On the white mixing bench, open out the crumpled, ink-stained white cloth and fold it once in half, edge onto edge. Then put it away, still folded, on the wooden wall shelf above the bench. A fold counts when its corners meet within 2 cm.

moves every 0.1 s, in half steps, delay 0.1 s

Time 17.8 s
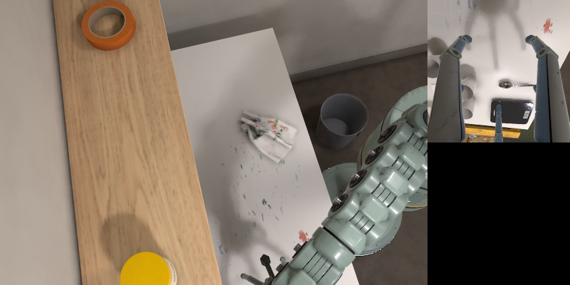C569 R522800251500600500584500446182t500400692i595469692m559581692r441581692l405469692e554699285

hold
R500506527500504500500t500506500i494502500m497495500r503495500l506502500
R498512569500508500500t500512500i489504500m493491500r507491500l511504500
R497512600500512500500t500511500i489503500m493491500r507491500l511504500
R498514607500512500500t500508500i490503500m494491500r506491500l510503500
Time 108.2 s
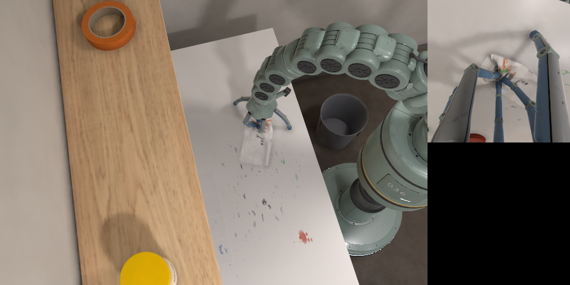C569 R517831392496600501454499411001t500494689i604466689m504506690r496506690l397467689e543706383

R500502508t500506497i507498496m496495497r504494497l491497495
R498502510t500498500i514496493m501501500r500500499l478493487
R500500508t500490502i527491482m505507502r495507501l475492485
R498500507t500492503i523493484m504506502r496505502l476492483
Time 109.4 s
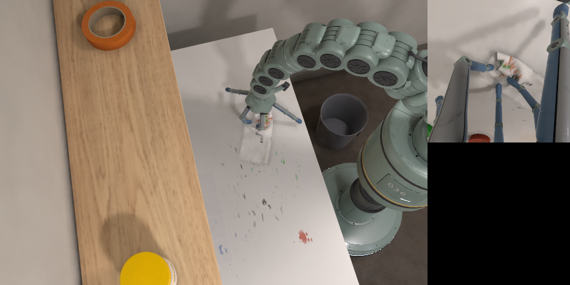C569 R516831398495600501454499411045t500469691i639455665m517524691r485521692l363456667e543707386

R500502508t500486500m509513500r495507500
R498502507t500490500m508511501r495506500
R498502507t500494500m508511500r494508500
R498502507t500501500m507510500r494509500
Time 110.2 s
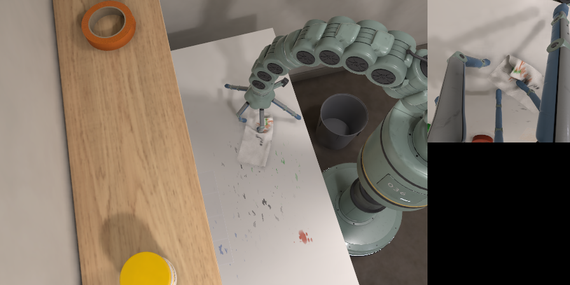C569 R516831401496600501454499411078t500458692i639455665m530542691r475534692l363456667e544707389

Rm497496501
Rm496495501
Rm496494501
Rm496494501
Rm496494501
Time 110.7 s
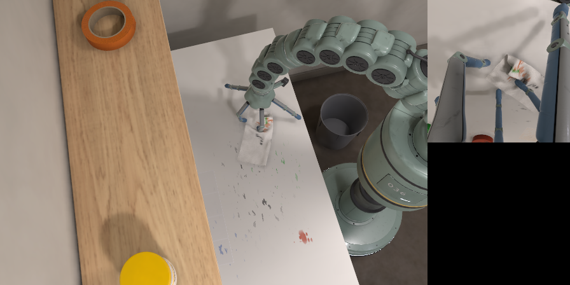C569 R516831401496600501454499411073t500459692i639455665m527537691r475534692l363456667e544707389

R499494499501500501500m496495501
R499480493501500504500
R498466489501500504500
R499462487501500504500m501501499
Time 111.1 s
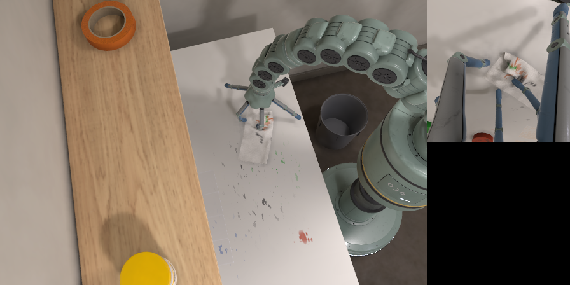C569 R515829400494600501454498411069t500459692i639455665m523532692r475534692l363456667e545705389

R498472491
R499486496
hold
hold
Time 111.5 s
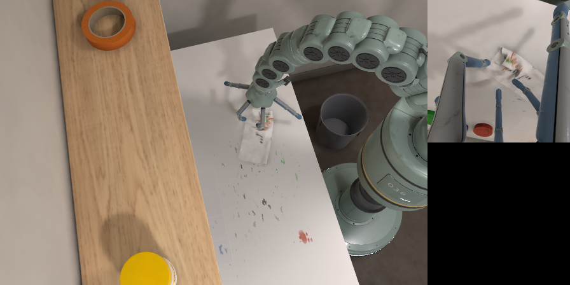C569 R515823398492600502454498411070t500459692i639455665m524533691r475534692l363456667e547700387

hold
R508500512503490497500t500501500l499500498
R513500523506478492500t500507499i499500501m497496499r503495499l500500499
R516500529508472490500t500502500i499500500m499499500r501498500l498499498
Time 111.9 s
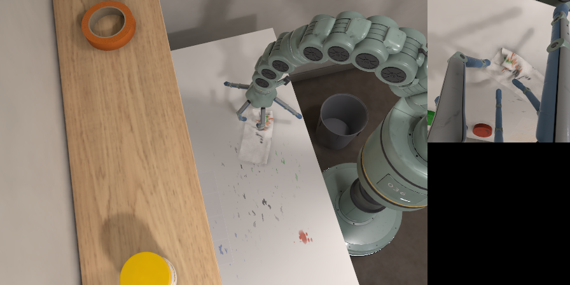C569 R516823400494600502458500409069t500459692i639455665m524533691r475534692l365456669e546700387

R513500529508470490500t500507499i499500501m496495499r504495499l496499496
R513500529509472489500t500497500i501500499m501501500r499501500
R513500526509474489500i505498495l495498495
R508500515505484493500i503499497m502503501l495498495
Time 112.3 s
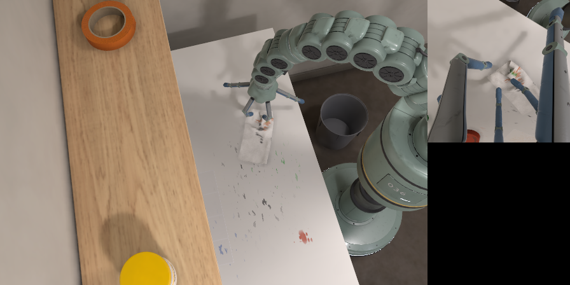C569 R520823406500600507478507403062t500463691i636456668m522530691r478531691l368457671e545701388

hold
R501500501l495498495
hold
hold
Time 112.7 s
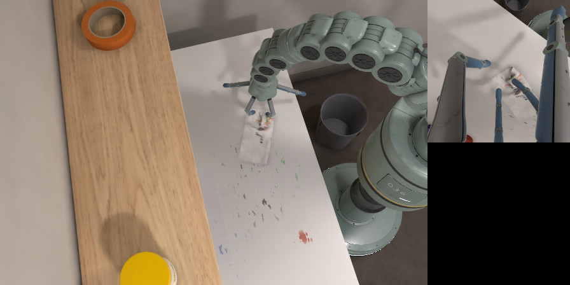C569 R521823407502600508483509402067t500460691i637456667m523532692r477532691l365456669e545701388

R499510490
R498518483
R498522483501498499500
R499522490500500497500
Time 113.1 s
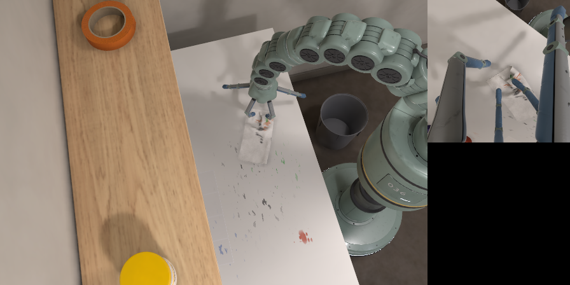C569 R520826405502600509483509402067t500460691i637456667m523532692r477532691l364456668e544703386

R500524494499500496500
R500522497
R500514500
R499504501500500500500
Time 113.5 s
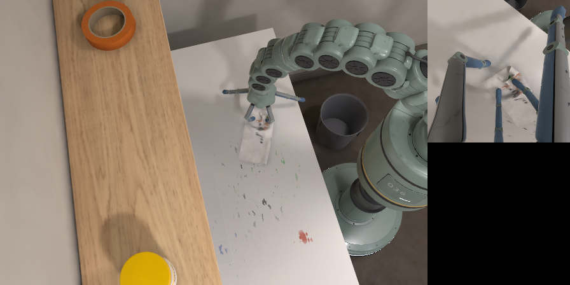C569 R520830404504600508484509402066t500460691i637456667m523532692r477532691l364456668e542707386

Rr500500501
hold
hold
R501502504t500496501m503504500r497505502
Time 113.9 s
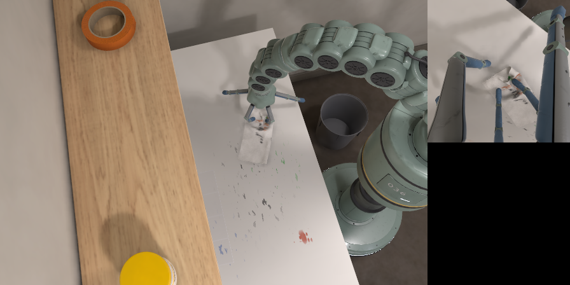C569 R520830404504600508484508402066t500460691i637456667m523532692r477531691l364456668e542707386

R504500507m502503500
R505500509t500493500m505507500r493509501
R504502510t500498500m501502500r496506501
R502502509t500494500m503505500r493510500
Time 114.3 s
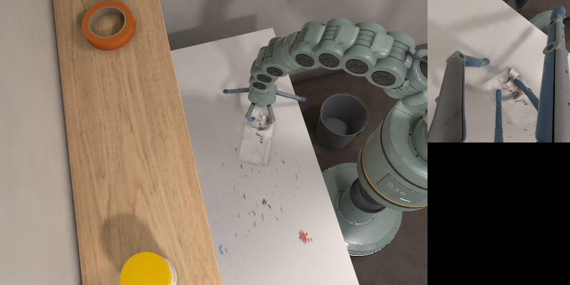C569 R521830405504600508484508402078t500454692i637456667m527537692r474536692l364456668e543707387

R502502509501500501500t500498500m501502500r495507501
R505502509t500493500m504506500r492511500
R507502507t500498500m502502500r495507501
R507502507t500493500m504506500r493510500
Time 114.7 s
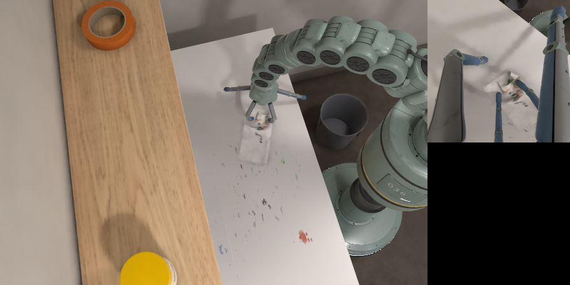C569 R522830407503600508484508402093t500448692i637456667m530542692r467545691l364456668e544706389

R504502507t500497500m502503500r495506500
R505502509t500492500m505507500r493510500
R507502507t500497500m502503500r496506500
R507500507t500492500m505506500r494508500
